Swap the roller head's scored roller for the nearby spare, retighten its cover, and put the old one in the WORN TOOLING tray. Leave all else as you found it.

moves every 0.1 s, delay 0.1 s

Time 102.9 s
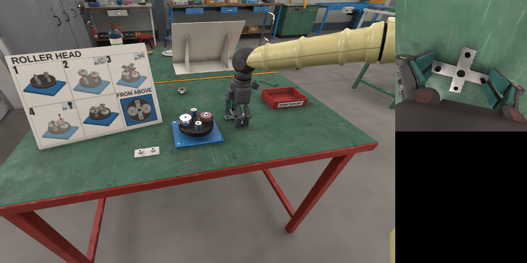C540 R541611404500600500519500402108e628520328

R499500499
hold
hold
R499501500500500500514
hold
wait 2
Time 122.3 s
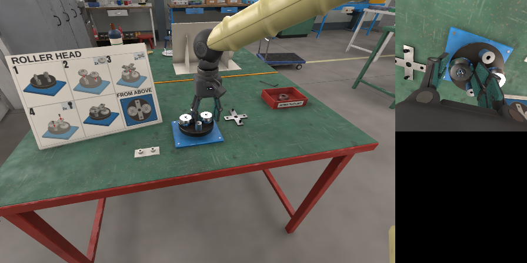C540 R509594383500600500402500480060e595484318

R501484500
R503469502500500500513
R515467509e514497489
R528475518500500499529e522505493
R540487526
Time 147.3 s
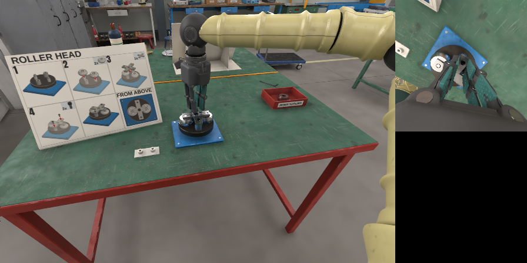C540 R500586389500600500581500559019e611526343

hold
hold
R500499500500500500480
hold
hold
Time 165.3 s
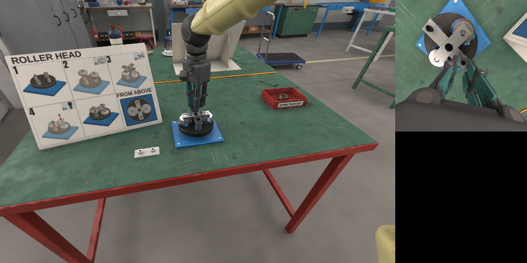C540 R500587394500600500425500567019e575476316

R493499502500443500500e525526522
R493500501500443500500e522526520
R492501499500443500500e520527520
R492501498500444500500e518525518
R493500496500443500500e516524517
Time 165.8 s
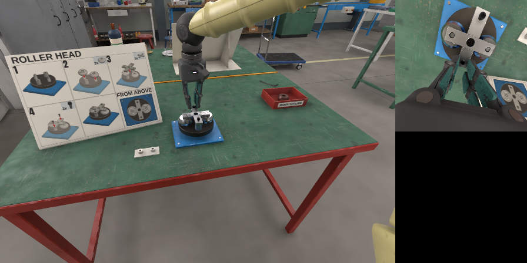C540 R496586395500600500406500465019e589490327

R495500495500442500500e516524515
R496500494500442500500e515524514
R497500494499445500500e514522512
R499500493499446500500e513521511
R500501493500445500500e514521510
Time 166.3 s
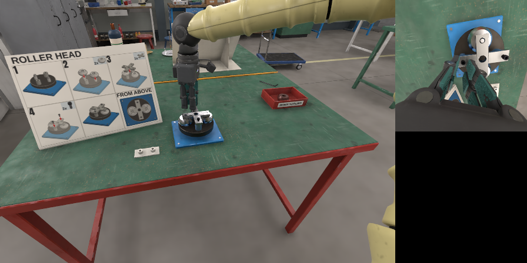C540 R494586392500600500486500401019e597503335

R501500493500445500500e514521509
R503500493500446500500e513520508
R504501494500446500500e513520507
R505500495500446500500e512520506
R505500497499448500500e511519506
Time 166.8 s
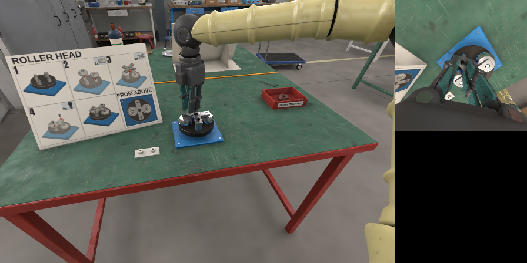C540 R496587389500600500579500438019e604514340

R505500498499448500500e510519506
R506500499500448500500e510518505
R507501500500448500500e509517504
R506500502500449500500e508517505
R505500503500453500500e506516505
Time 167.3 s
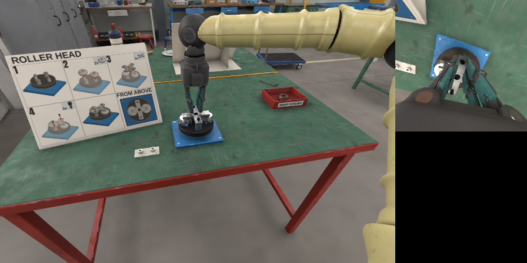C540 R499586388500600500595500532019e610524343

R503501502500471500500
R501500500
hold
hold
R500500500500500500481
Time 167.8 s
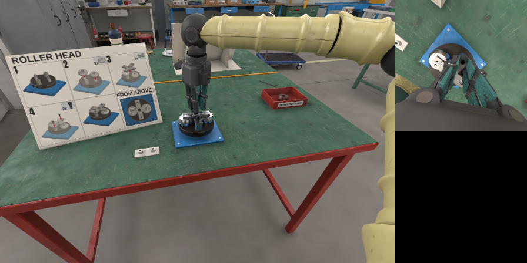C540 R500586389500600500578500563019e612528344

hold
hold
hold
R500500500500504500500
R497500499500521500500
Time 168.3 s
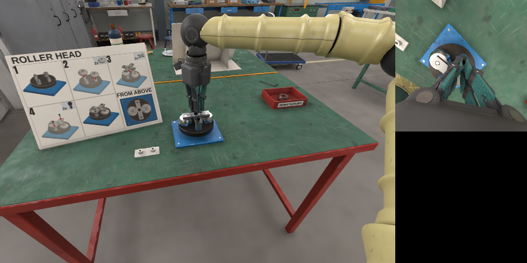C540 R500586389500600500578500562008e612528344

R495500498500540499500e494487497
R493500498500550499500e492485497
R493500499500552500500e491483495
R493500500500552500500e491482495
R493500501500552500500e490482495
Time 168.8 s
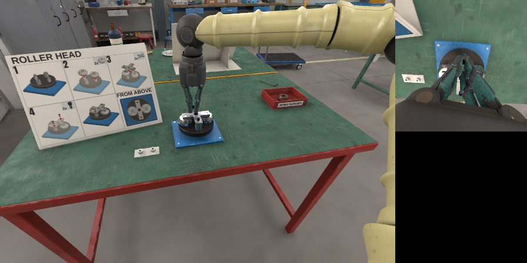C540 R497586388500600500599500487008e608521342

R494500502500552500500e490481494
R494500503500553500500e488481493
R495500505500554500500e488481493
R497500505500555500500e487480493
R498500506501555499500e487479492
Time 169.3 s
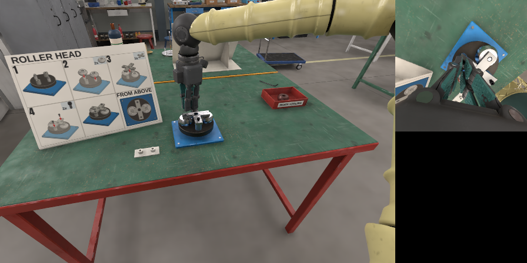C540 R494586390499600499542500409008e602512339

R499500506501555499500e486479491
R501500506500555500500e486479490
R502500506500556500500e486478488
R503500506500557499500e484477487
R504500505500557499500e484476486
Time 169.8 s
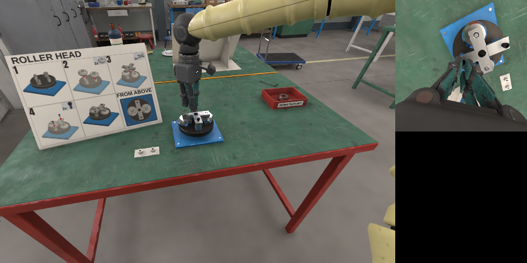C540 R495586394499600500442499419008e595500334

R505500503500557499500e483475484
R506500502500557499500e482475482
R507500501500558499500e480474481
R506500499500558499500e478473480
R506500497500557499500e475473479
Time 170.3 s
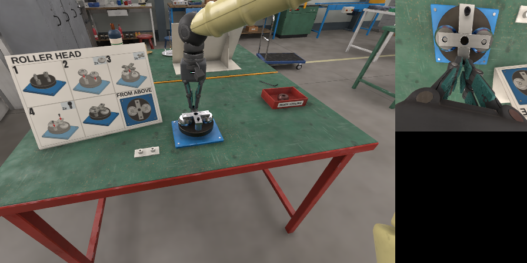C540 R498587396499600500401499514008e587487326

R505500496500557499500e471473477
R504500495500557499500e468474476
R502500493500557499500e464475475
R501499493500553499500e463478476
R499499496500532499500
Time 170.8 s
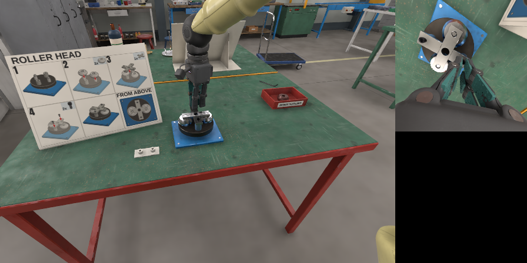C540 R501587393500600500466499594008e571473313

R499499498499511500500
hold
R498499500500500500500
hold
hold
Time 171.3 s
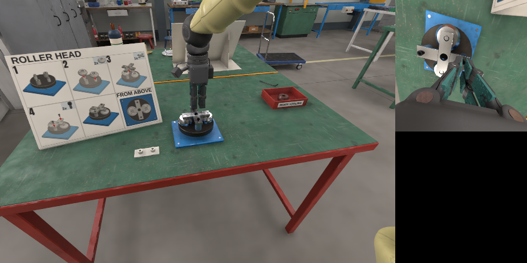C540 R501586392501600500486500599008e565470309

R498499500500499501514
R498499500500499501511
hold
hold
R500500500500496500500
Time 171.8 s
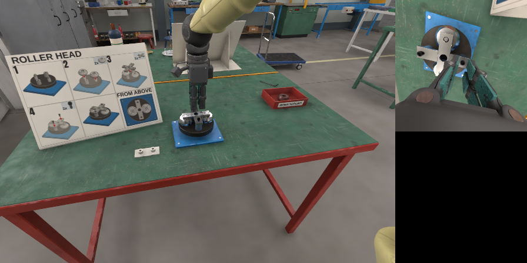C540 R501586392500600500485500599019e565470309

R499501502500477500500
R498501504500456500500e529518520
R498501506500446500500e535523525
R496500506500445500500e532525525
R493499504500446500500e527525523
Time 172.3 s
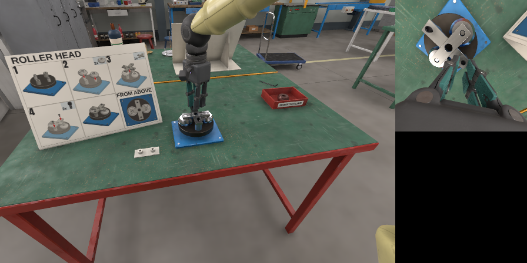C540 R500587394500600500427500569019e575476316

R493499502500445500500e524526521
R494500501500445500500e522525520
R494500500500446500500e520525519
R493500498500445500500e518524518
R493501497500449500500e514522515
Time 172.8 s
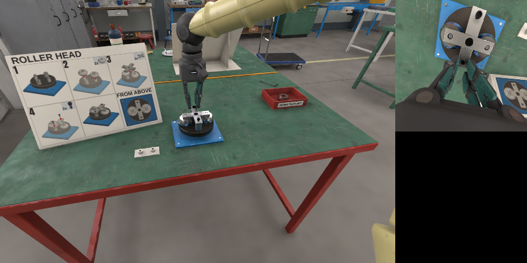C540 R497586395500600500404500472019e589490328

R496500498500468500500
R498500499500489500500
hold
hold
hold
R500500500
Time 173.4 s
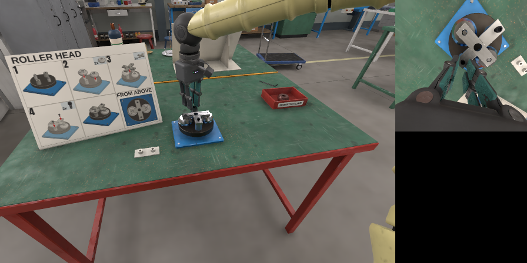C540 R495586394500600500422500437019e592496331

R500500500500500500481
hold
hold
hold
R501500501500513500500
R504501502500536500500e491486491
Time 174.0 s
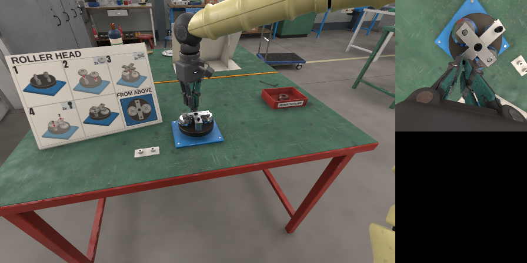C540 R495586395500600500422500437008e592496332

R506501503500551500500e487480486
R507501502500556500500e482476483
R507501500500557499500e479474480
R507501498500557499500e476473479
R505501498500544499500e479479483
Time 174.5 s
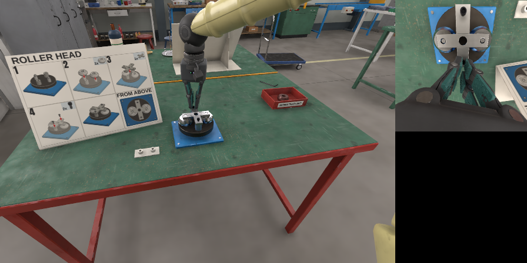C540 R498587396499600500402499521008e585486324

R502501499500521499500e488489491
R501501500500505499514
R500501500500501499510
hold
hold
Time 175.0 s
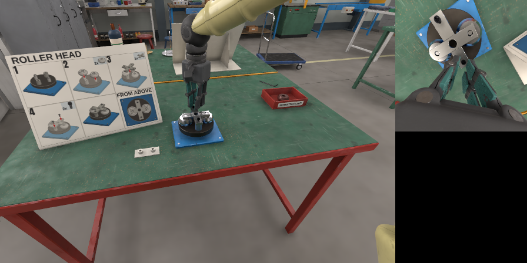C540 R500587395500600500419500558019e580480319

hold
hold
R499493500
R499487500500495500500
R497489496500475500500e516508504
